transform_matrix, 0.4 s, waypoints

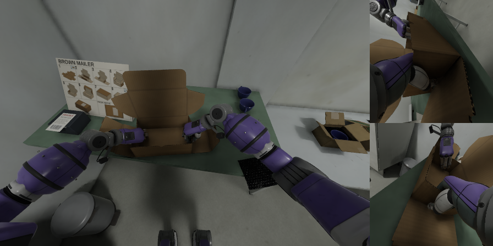R 453 -32 842, 0 1 -100, 9 100 1, 0, tips 14 42 122, 21 53 124, 4 56 124, -12 52 122. L 478 226 839, 60 10 -80, -14 99 2, 0, tips 21 -42 123, 19 -53 124, 6 -53 123, -11 -52 121. Base. Head 0 51. Camera 133 -1 1371, 63 0 -77, 0 -100 0
right matrix: -0.996 0.085 0.003 0.453 0.085 0.996 0.005 -0.032 -0.003 0.006 -1.000 0.842; gripper: 0.000; thumb: 0.014 0.042 0.122; index: 0.021 0.053 0.124; middle: 0.004 0.056 0.124; ring: -0.012 0.052 0.122
left matrix: -0.789 -0.145 0.598 0.478 -0.104 0.989 0.101 0.226 -0.606 0.017 -0.795 0.839; gripper: 0.000; thumb: 0.021 -0.042 0.123; index: 0.019 -0.053 0.124; middle: 0.006 -0.053 0.123; ring: -0.011 -0.052 0.121
base: 0.000 0.000 0.000
head: 0.000 0.884

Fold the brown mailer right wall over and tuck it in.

right matrix: -0.997 0.082 -0.002 0.450 0.082 0.997 0.001 -0.027 0.002 0.001 -1.000 0.854; thumb: 0.014 0.041 0.122; index: 0.021 0.056 0.124; middle: 0.004 0.057 0.124; ring: -0.012 0.055 0.122
left matrix: -0.777 -0.154 0.610 0.479 -0.111 0.988 0.108 0.229 -0.619 0.016 -0.785 0.834; thumb: 0.024 -0.063 0.113; index: 0.020 -0.035 0.117; middle: 0.005 -0.039 0.113; ring: -0.011 -0.043 0.117
